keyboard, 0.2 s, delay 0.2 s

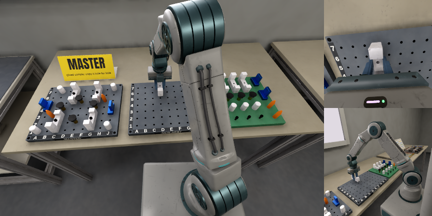R -11 581 552, -1 100 1, 100 0 7, 26. Base. Head -1 54. Camera 644, 0 81 58, 100 0 0

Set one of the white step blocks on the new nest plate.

> f5 s1 x26
